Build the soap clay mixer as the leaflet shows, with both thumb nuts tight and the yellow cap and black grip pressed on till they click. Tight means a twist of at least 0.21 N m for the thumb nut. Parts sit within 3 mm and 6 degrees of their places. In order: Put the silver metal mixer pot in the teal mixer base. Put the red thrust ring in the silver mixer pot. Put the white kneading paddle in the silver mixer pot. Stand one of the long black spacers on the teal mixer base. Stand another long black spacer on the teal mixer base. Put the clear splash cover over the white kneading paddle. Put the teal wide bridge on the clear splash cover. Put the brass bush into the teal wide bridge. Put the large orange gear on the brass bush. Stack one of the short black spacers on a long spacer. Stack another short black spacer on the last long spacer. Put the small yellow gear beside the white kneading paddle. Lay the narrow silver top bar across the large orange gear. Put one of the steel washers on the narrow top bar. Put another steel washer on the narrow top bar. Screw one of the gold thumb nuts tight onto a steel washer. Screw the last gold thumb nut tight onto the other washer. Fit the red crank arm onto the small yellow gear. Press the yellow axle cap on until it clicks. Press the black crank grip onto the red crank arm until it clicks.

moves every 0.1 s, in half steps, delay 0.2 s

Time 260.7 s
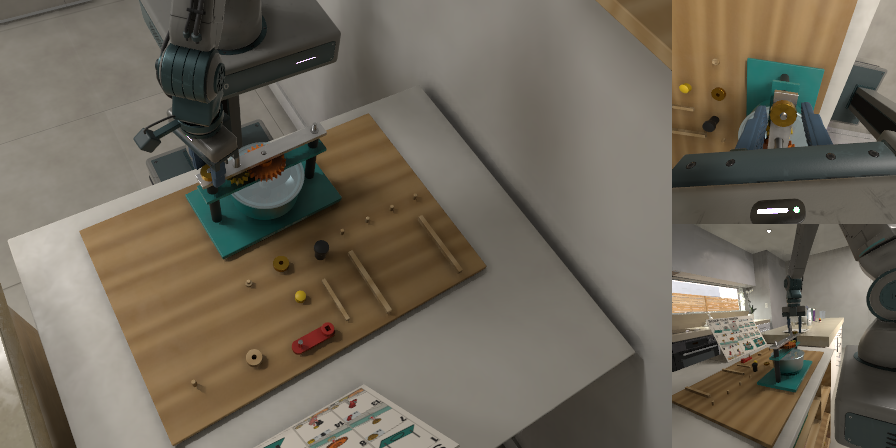C560 R465694383500600498420501560039e473574445

R500500500501398502500
R500500500500402500500
R500500500498420501500
R500500500498442501500
R500500500500470500500
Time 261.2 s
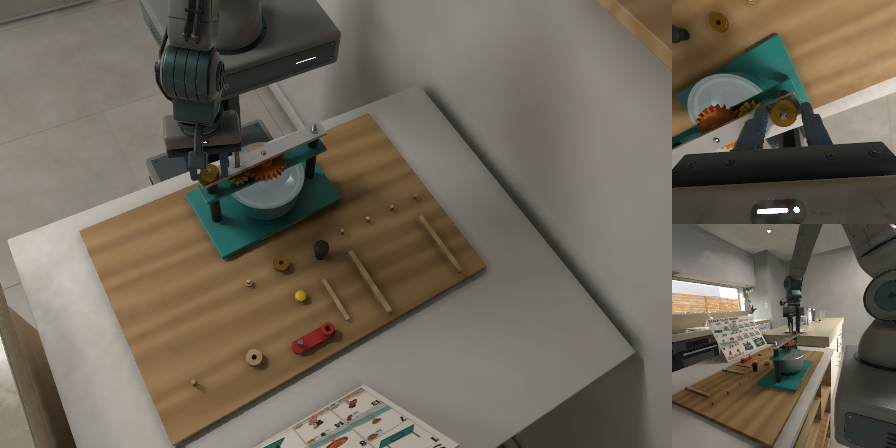C560 R465694383501600499404501470039e468573445

R500500500500490500500
hold
hold
hold
hold
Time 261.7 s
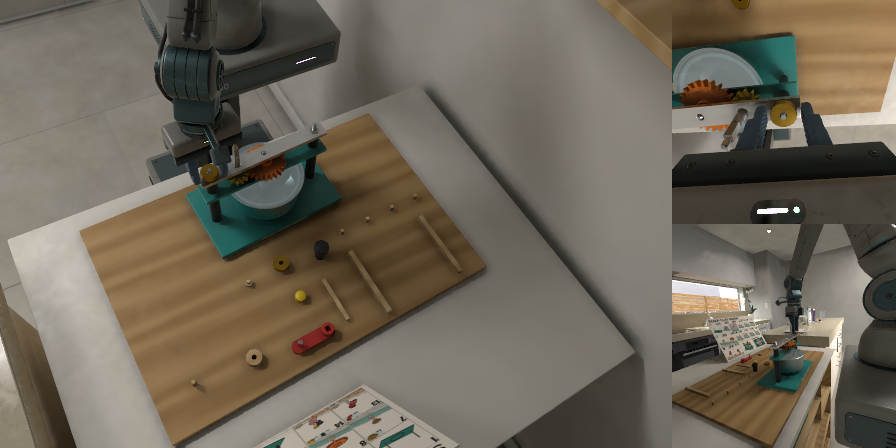C560 R465694383501600498416500445039e467573445

R500500500503500501494
R500500500504500502461
hold
R502500499
hold
hold
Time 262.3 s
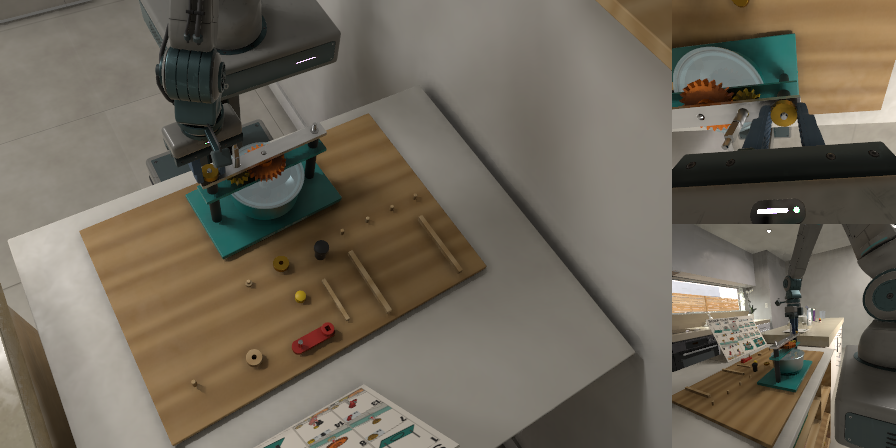C560 R465694383500600500416500445029e467573445

R500500500500514500500
R500500500500528500500
R500500500500532500500
R500500500500532500500
R500500500500532500500
R500500500500532500500
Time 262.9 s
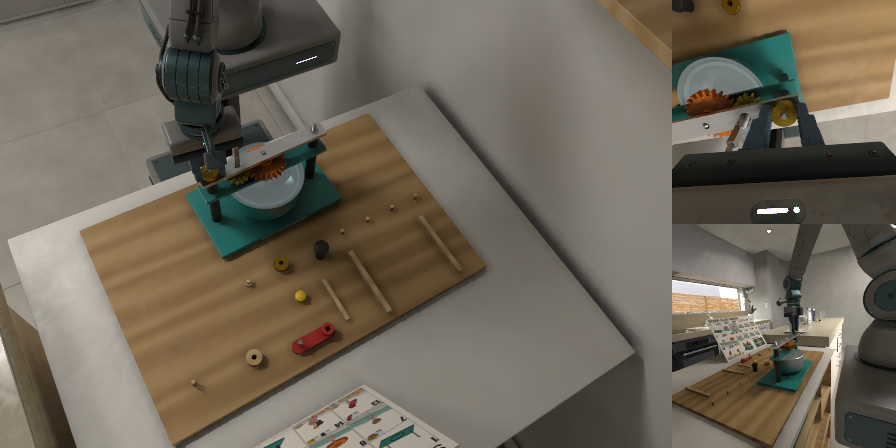C560 R465694383500600500409500460029e468573445

R500500500500532500500
R500500500500532500500
R500500500500532500500
R500500500500532500500
R500500500500532500500
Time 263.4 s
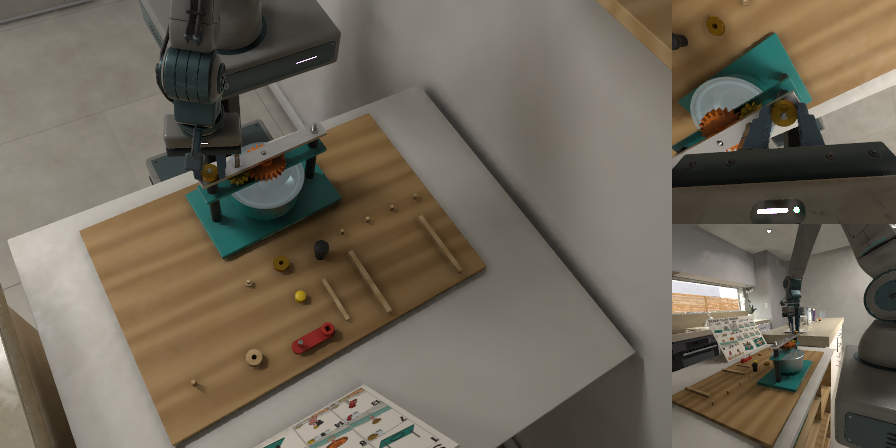C560 R465694383500600500401500489029e469573445

R500500500500530500500
R500500500500530500500
R500500500500532500500
R500500500500532500500
R500500500500532500500
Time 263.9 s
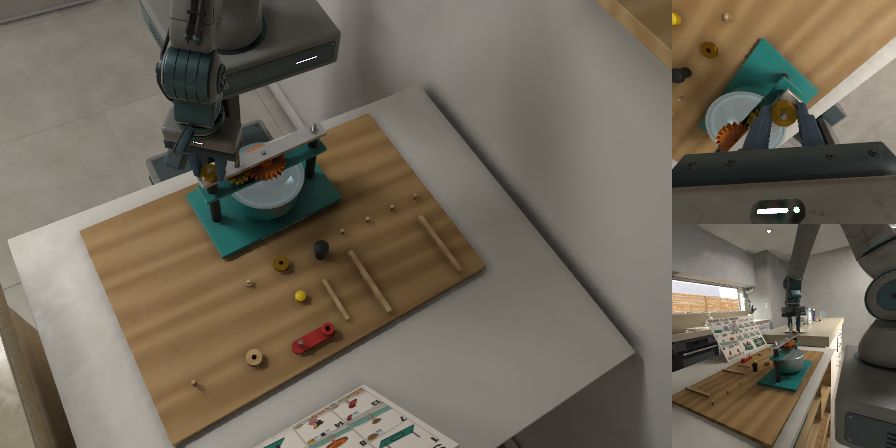C560 R465694383500600500402500518029e471574445

R500500500500532500500
R500500500500532500500
R500500500500532500500
R500500500500532500500
R500500500500532500500
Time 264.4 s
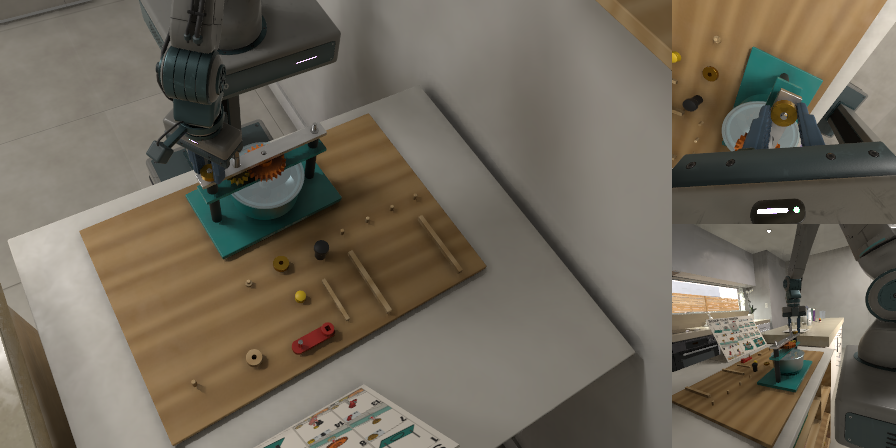C560 R465694383500600500412500547029e472574445

R500500500500532500500
R500500500500532500500
R500500500500530500500
R500500500500530500500
R500500500500532500500
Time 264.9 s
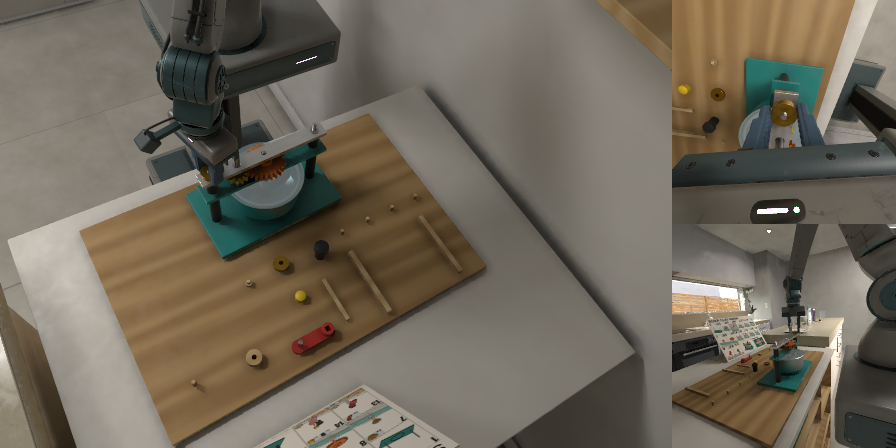C560 R465694383500600500430500571029e474574445

R500500500500532500500
R500500500500532500500
R500500500500532500500
R500498500500532500500
R500498500500532500500
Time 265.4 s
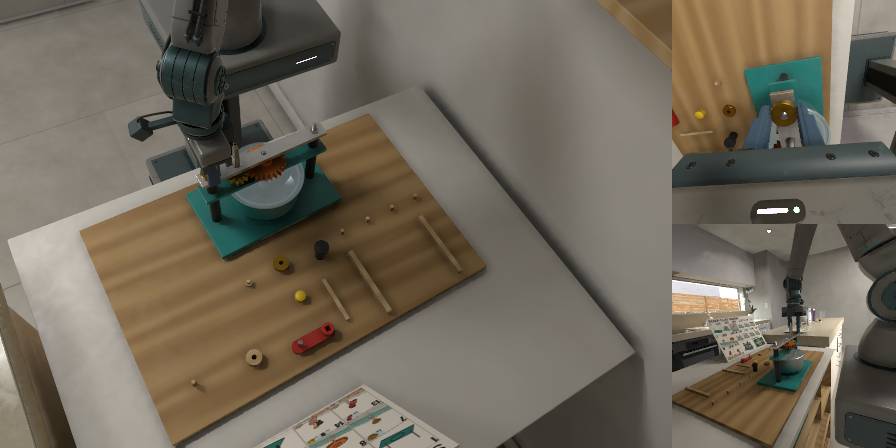C560 R465694384500600500453500588029e476574445

R500498500500532500500
R500498500500532500500
R500500500500530500500
R500500500500530500500
R500500500500532500500
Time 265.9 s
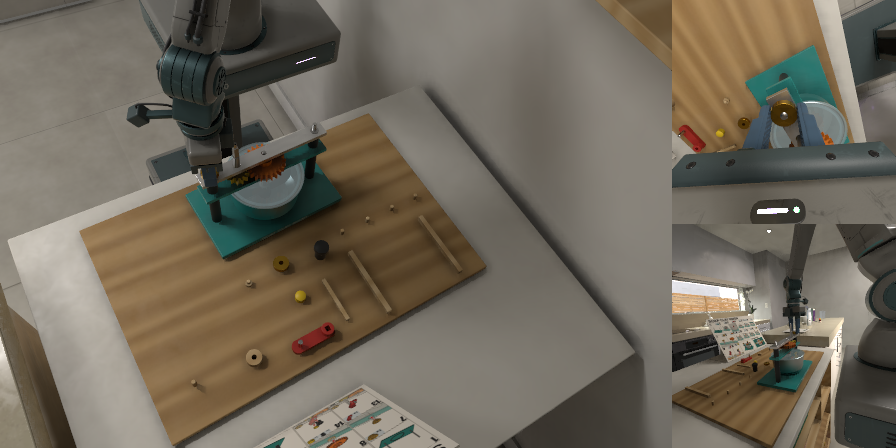C560 R465694384500600500482500598029e478575445

R500498500500532500500
R500498500500532500500
R500498500500532500500
R500498500500532500500
R500498500501532502500
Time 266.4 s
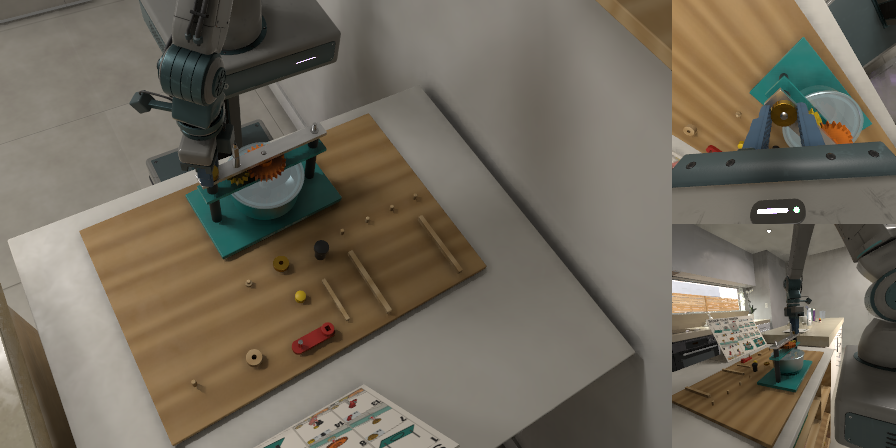C560 R465694384500600500511500599029e480575445

R500498500501532502500
R500498500500532500500
R500498500500532500500
R500498500500530500500
R500498500500530500500
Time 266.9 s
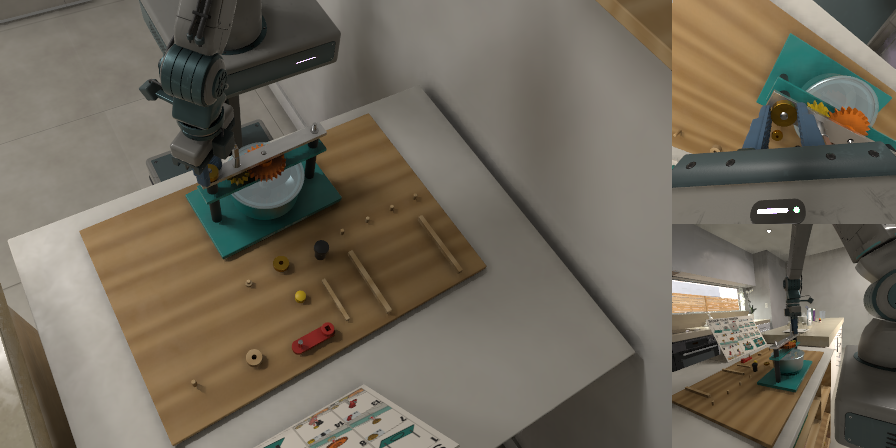C560 R466695384499600500541500591029e483576445

R500498500500532500500
R500498500500532500500
R500498500500532500500
R500498500500532500500
R500498500500532500500
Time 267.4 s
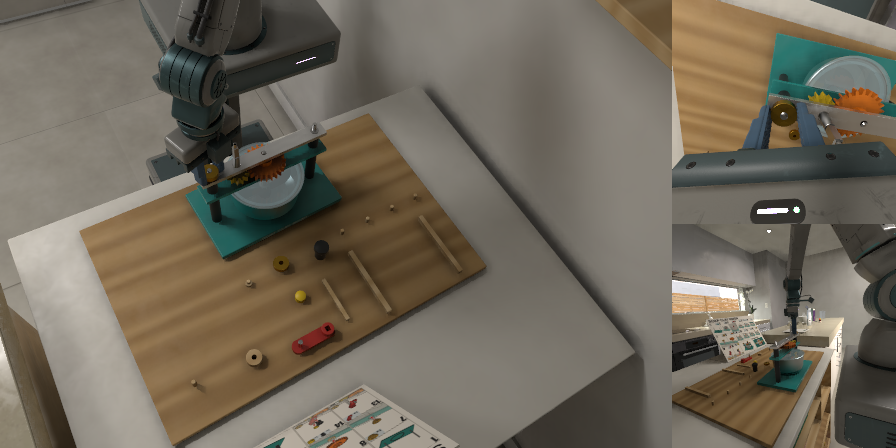C560 R466695383499600500565500576029e485577444

R500498500500532500500
R500498500500532500500
R501498502500530500500e518506502
R501498502500532500500
R501498502500530500500
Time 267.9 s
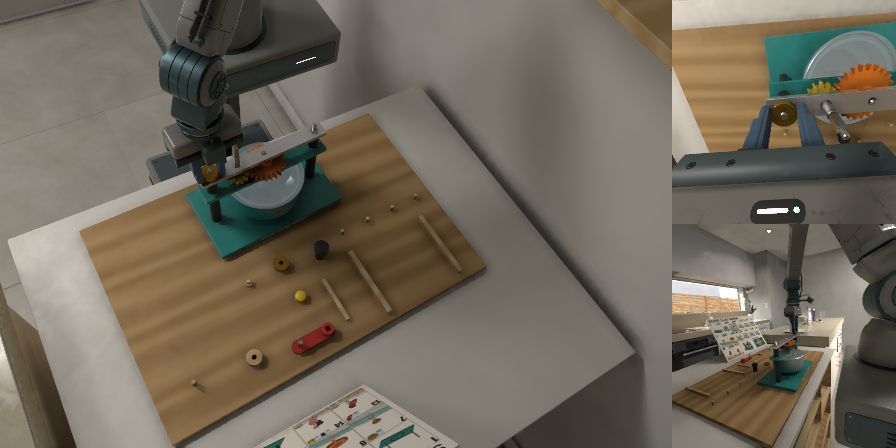C560 R466695383500600500585500553029e488577444

R501498502500518500500
hold
hold
R500498500500508500500
R500498500500516500500
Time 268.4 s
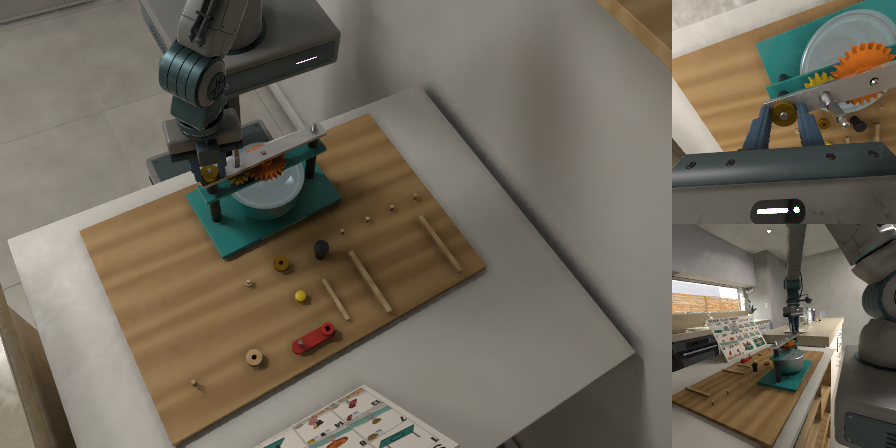C560 R466695383500600501594500535029e491579444

R500498500500518500500
R500498500500518500500
R500498500500518500500
R501498502500518500500
R501498502500520500500
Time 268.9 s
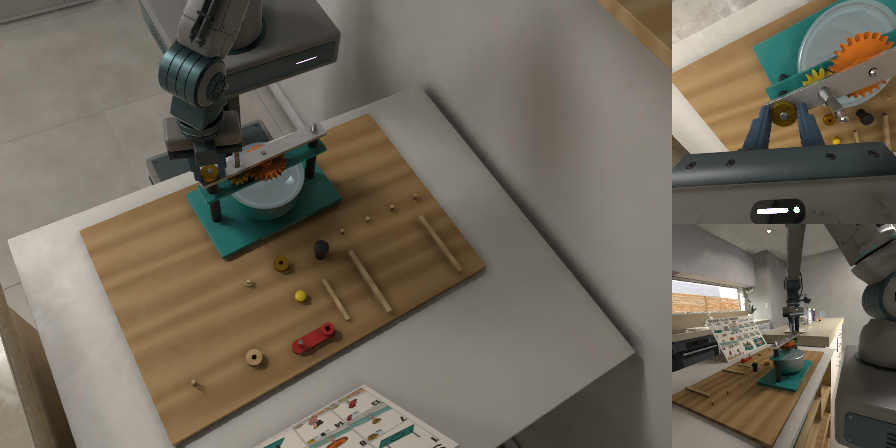C560 R466695383500600501597500523029e493579444

R501498502500520500500
R500498500500518500500
R500498500500518500500
R501498502500518500500
R501498502500518500500
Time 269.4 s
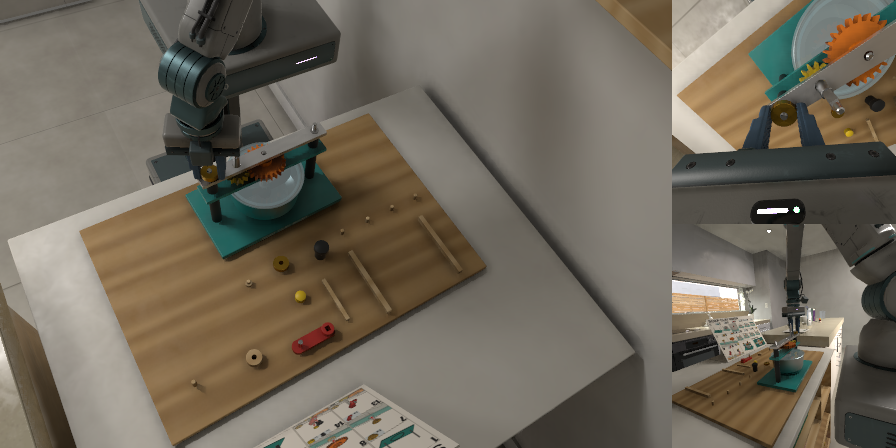C560 R466695383500600501600500505029e495580444

R501498502500520500500
R501498502500520500500
R501498502500518500500
R501498502500516500500
R501498502500510500500
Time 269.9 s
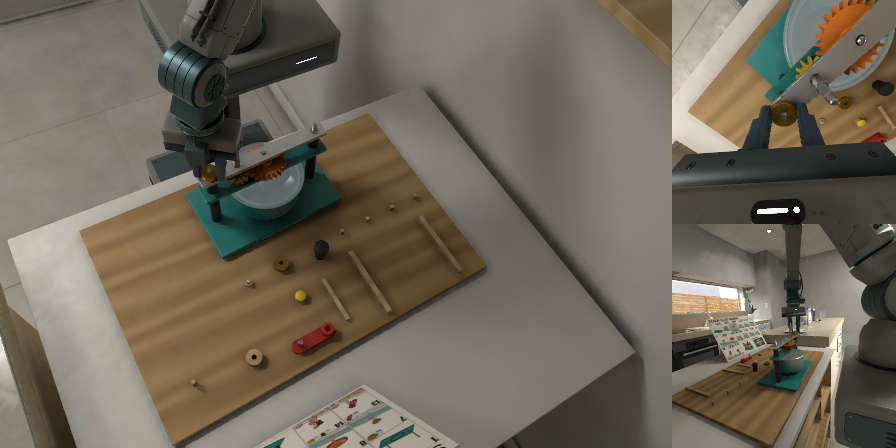C560 R466695383500600501599500487029e497581444

hold
hold
R501498502500500500514
R501498502500500500510
hold
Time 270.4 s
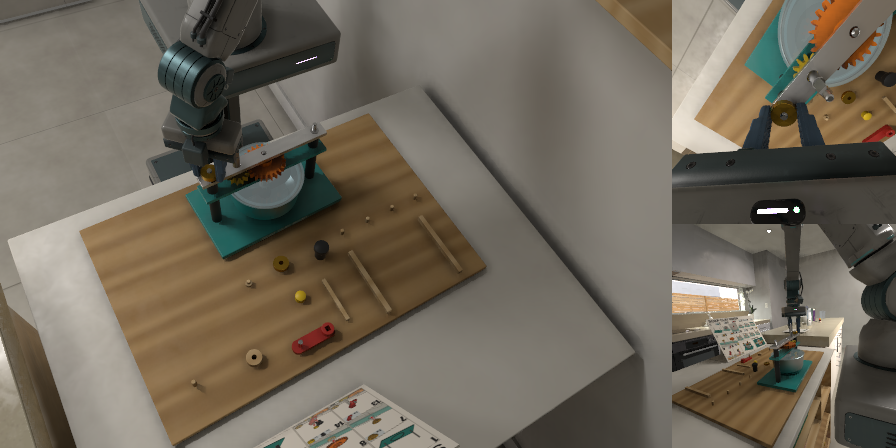C560 R466695383500600501598500480029e498582444

hold
hold
hold
R499500498500488500500
R499500498500468500500
R500500500500442500500
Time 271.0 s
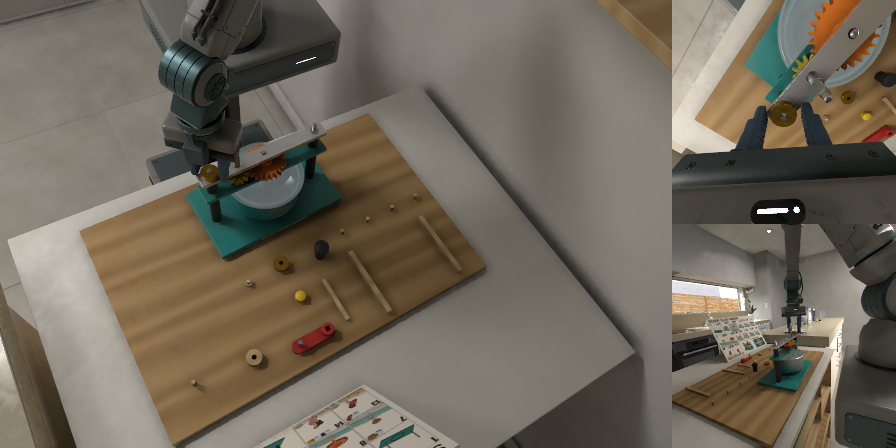C560 R466694383500600501598500480039e498582444

R498500501500416500500
R498500501500402500500
R500500500500396500500
R500500500500396500500
R500498500500396500500
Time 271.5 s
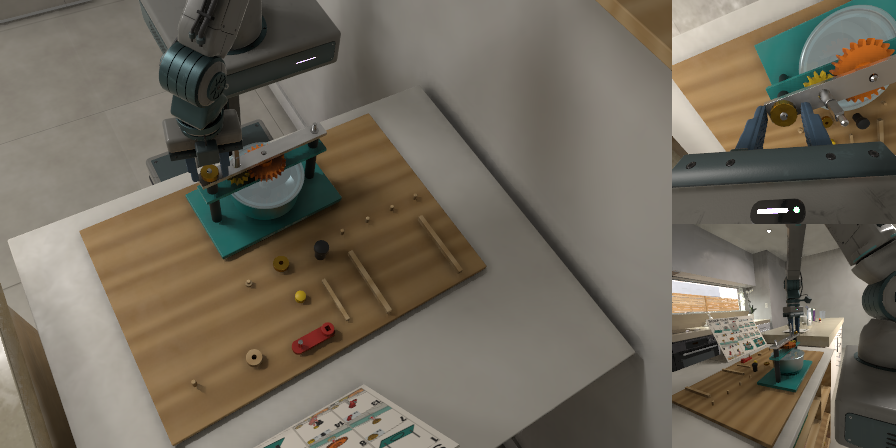C560 R466694383500600500592500539039e491578444

R500498500500396500500
R500500500500396500500
R500500500502396499500
R500500500502396499500
R500500500500396500500
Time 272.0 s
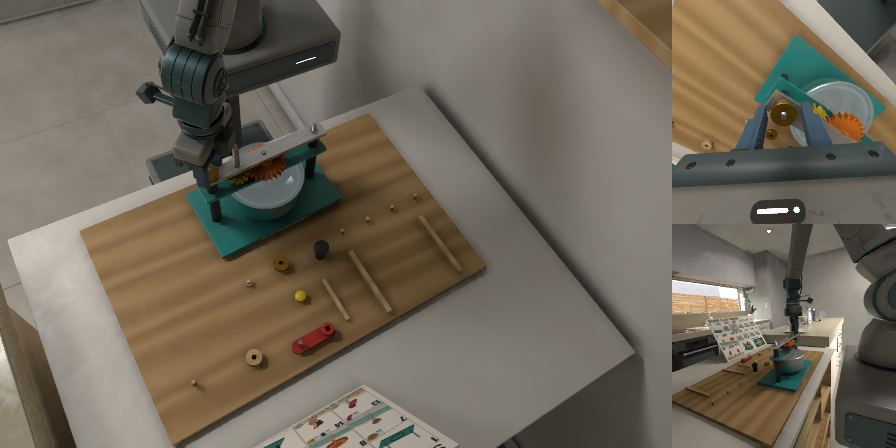C560 R465694384499600500519500598039e482575445

R500500500499396498500
R500498500501396497500
R498500501500396500500
R500500500500396500500
R501500502500396500500
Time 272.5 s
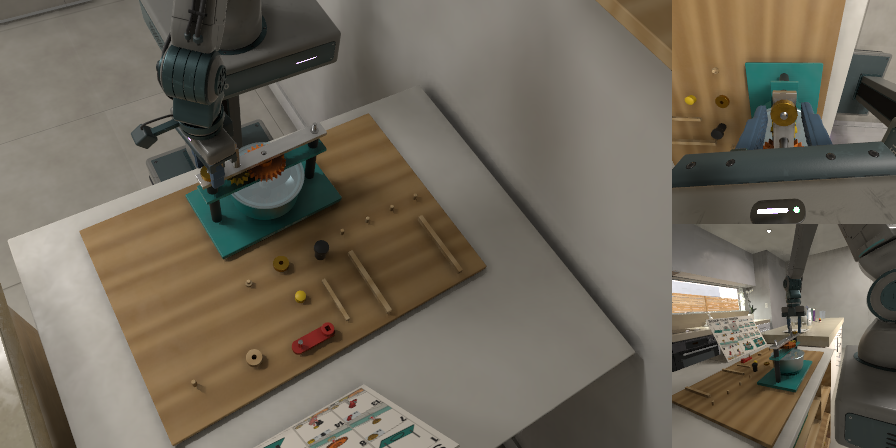C560 R465694383500600500429500570039e474574445

R500500500500396500500
R500500500500396500500
R502500499500396500500
R500500500500396500500
R500500500500396500500
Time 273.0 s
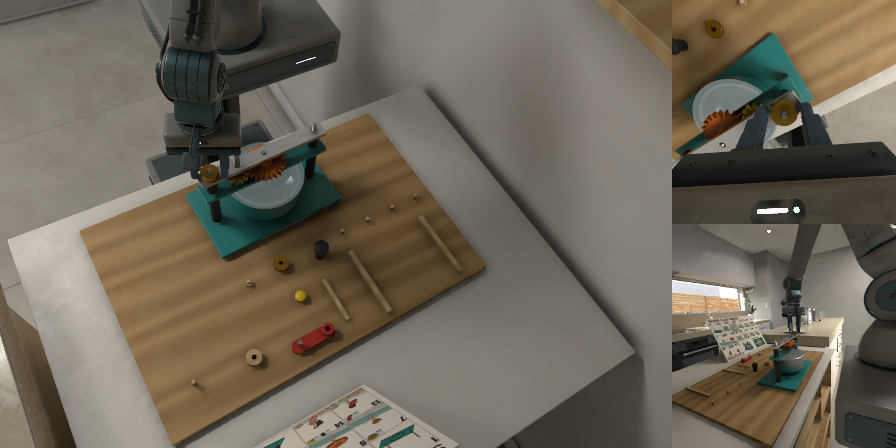C560 R465694383500600500402500480039e469573445

R500500500500396500500
R500498500500408500500
R499498498500428500500
R500500500500454500500
R500500500500480500500
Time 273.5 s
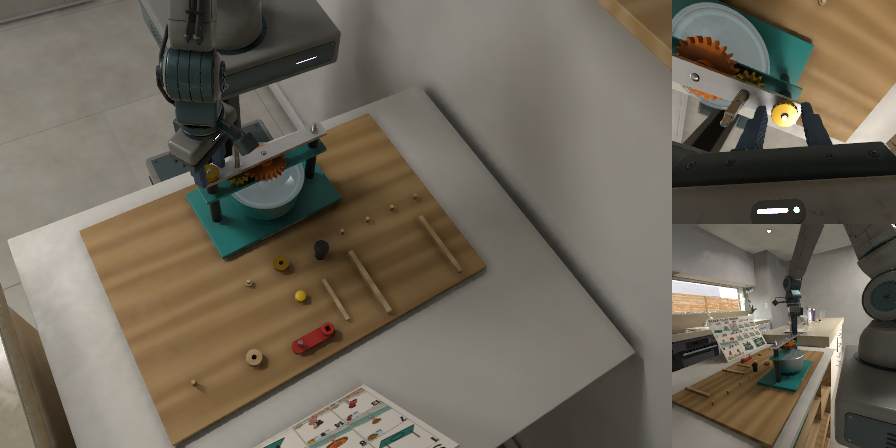C560 R465694383500600500458500409039e464573445

hold
R500500500
R500500500500500500461
hold
hold
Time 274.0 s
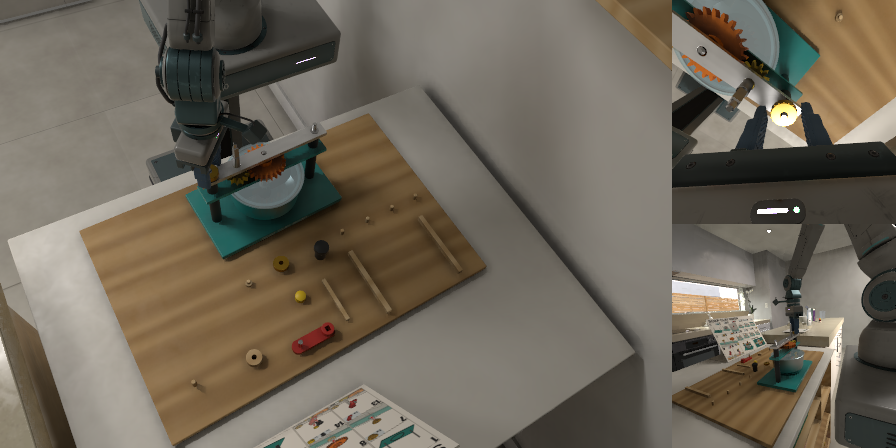C560 R465694382500600500478500402039e463573445

hold
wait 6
R500500500500512500500
R500500500500522500500
R500500500500526500500
R500500500500528500500
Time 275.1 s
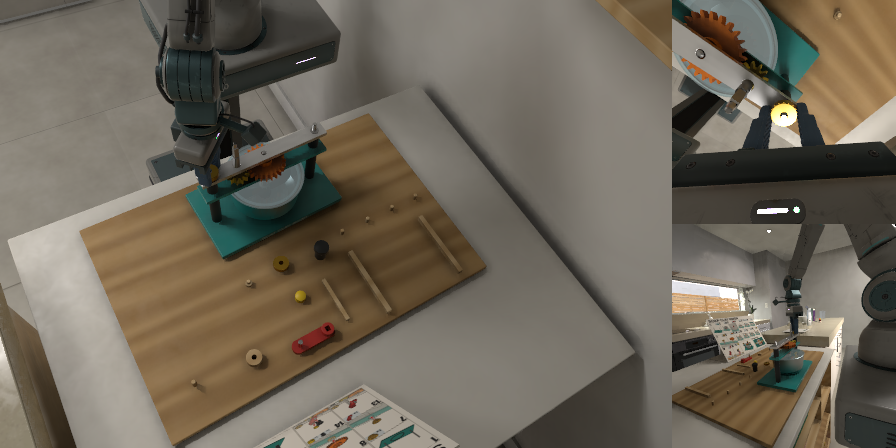C560 R465694382500600500473500404029e463573445

R500500500500528500500
R500500500500526500500
R500500500500520500500
R500500500500512500500
R500500500500510500500
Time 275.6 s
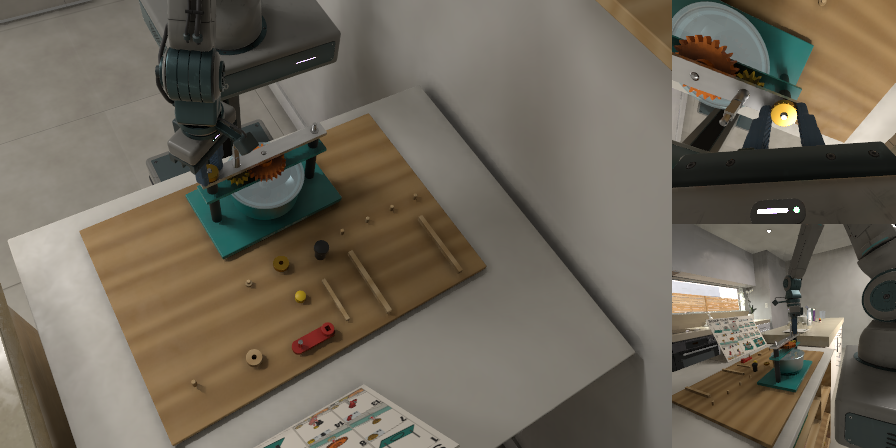C560 R465694382500600500451500413029e465573445

R500500500500510500500
R500500500500508500500
R500500500500508500500
R500500500500510500500
R500500500500510500500
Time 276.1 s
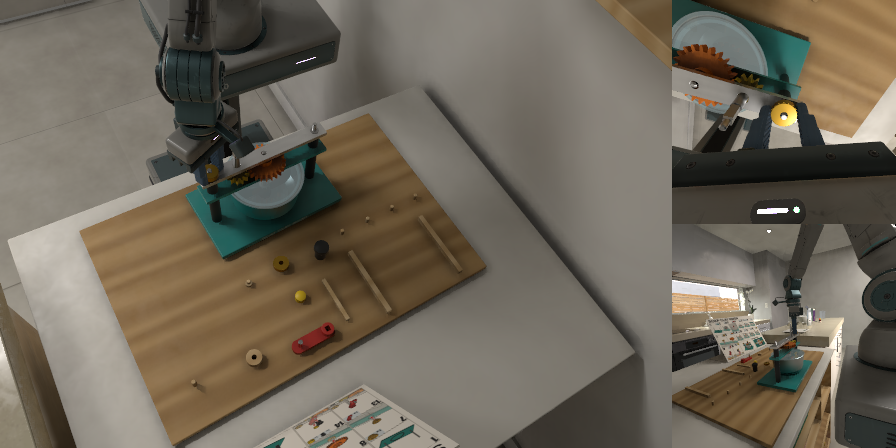C560 R465694382500600500444500417029e465573445

R500500500500510500500
R500500500500498500500
hold
hold
hold
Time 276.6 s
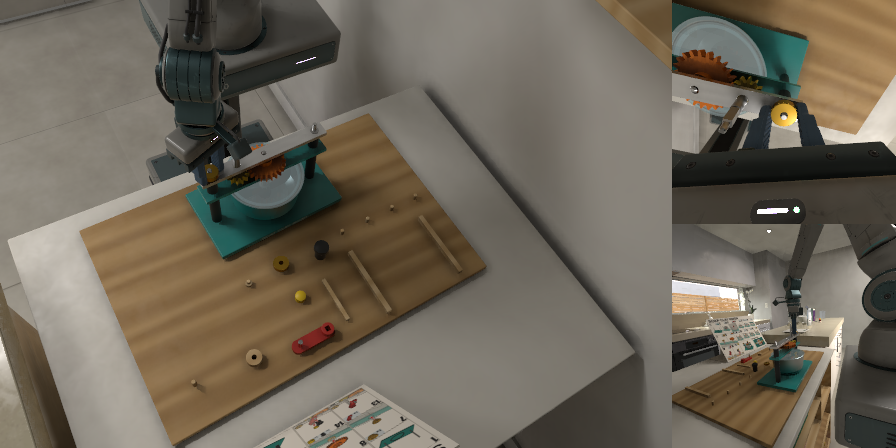C560 R465694382500600500440500420029e465573445

hold
R500500500500502500500
R500500500500506500500
R500500500500510500500
R500500500500510500500
R500500500500508500500
R500500500500508500500
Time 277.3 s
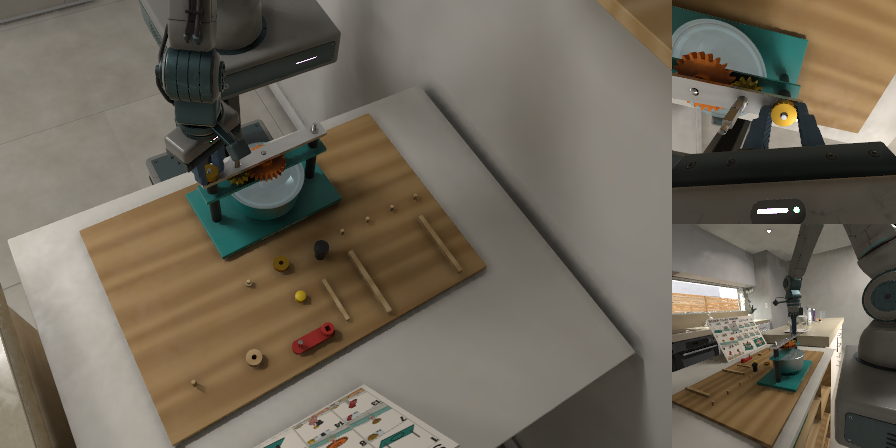C560 R465694382500600500437500422029e465573445

hold
hold
R500500500500504500500
R500500500500508500500
R500500500500508500500
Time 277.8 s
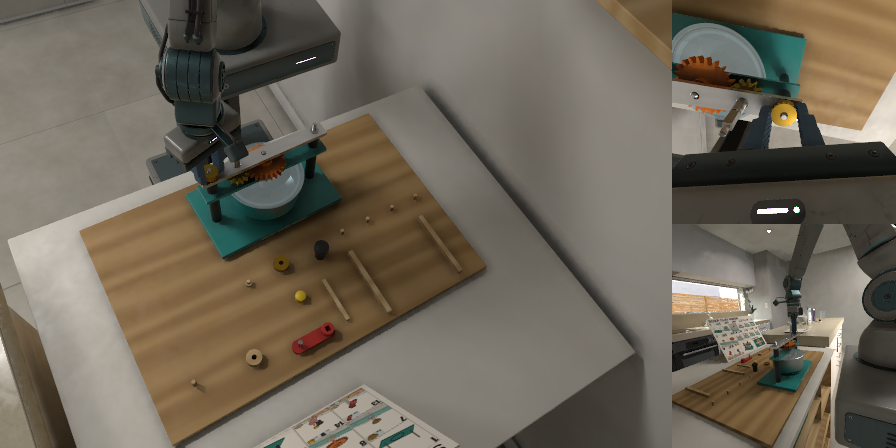C560 R465694382500600500434500425029e466573445

R500500500500508500500
R500500500500508500500
R500500500500508500500
hold
hold
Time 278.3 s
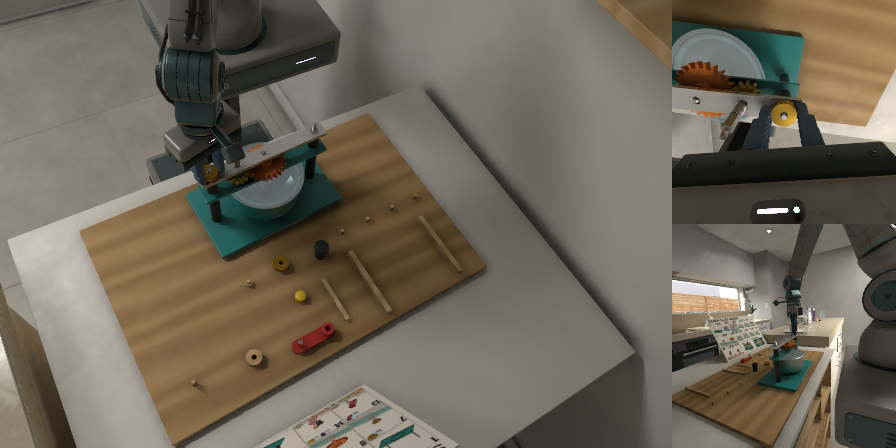C560 R465694382500600500429501429029e466573445

R500500500500504500500
R500500500500508500500
R500500500500508500500
R500500500500508500500
R500500500500510500500
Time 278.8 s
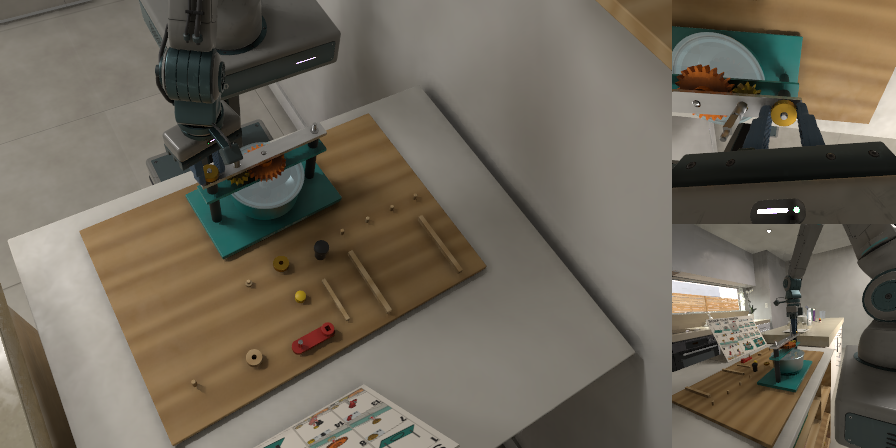C560 R465694383500600500427501432029e466573445

R500500500500510500500
R500500500500508500500
R500500500500508500500
R500500500500510500500
R500500500500510500500
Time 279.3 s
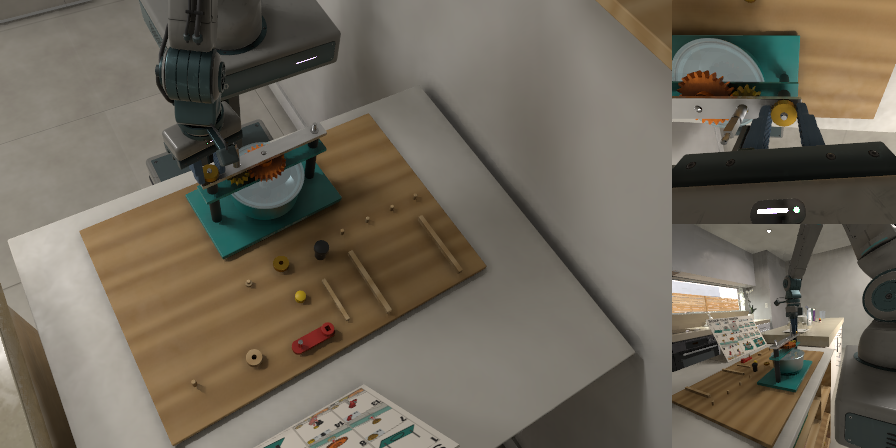C560 R465694382500600500422500437029e466573445

R500500500500508500500
R500500500500508500500
hold
hold
R500500500500504500500
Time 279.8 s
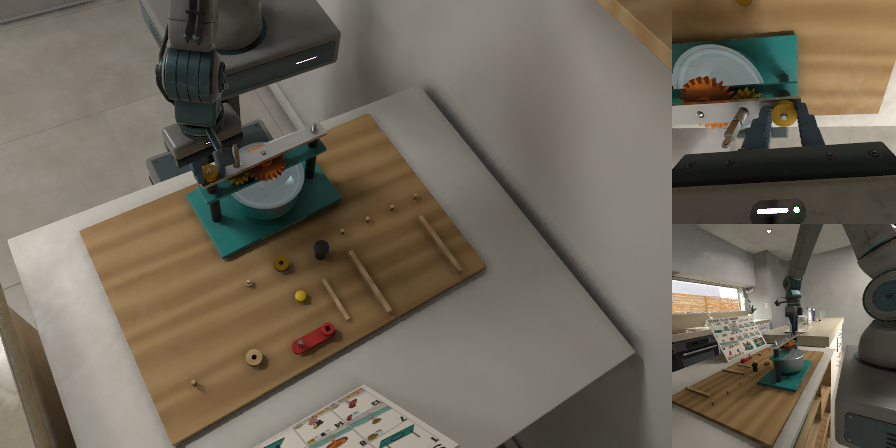C560 R465694382500600500418500443029e467573445

R500500500500508500500
R500500500500510500500
R500500500500508500500
R500500500500508500500
R500500500500510500500
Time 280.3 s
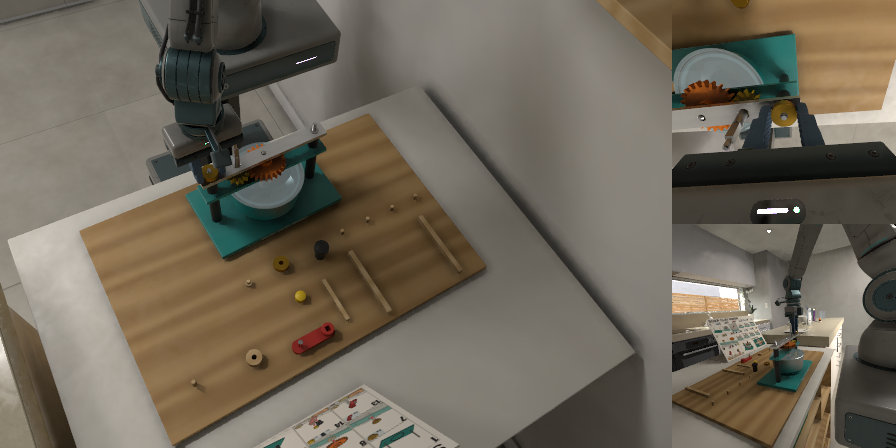C560 R465694382500600500415500447029e467573445

R500500500500510500500
R500500500500508500500
R500500500500508500500
R500500500500510500500
R500500500500510500500
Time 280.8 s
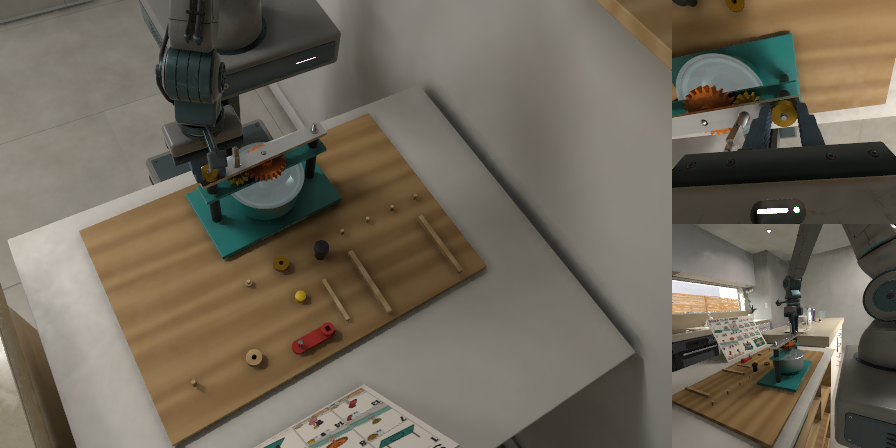C560 R465694382500600500412500452029e467573445

R500500500500510500500
R500500500500508500500
R500500500500508500500
hold
hold
